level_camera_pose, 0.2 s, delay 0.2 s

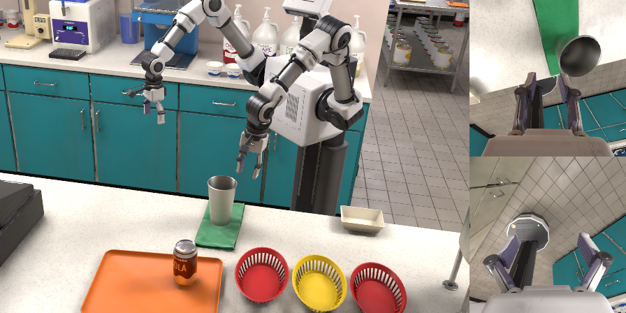R -261 853 1881, 0 100 0, -59 0 80, 96. L 89 814 1441, -10 99 4, -91 -11 39, 40. Camera 1904, 3 47 88, 100 -6 0
R435713720500600500441500580096 L522703610490599504409489539040

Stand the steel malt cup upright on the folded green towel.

L528700611490599504409489539040
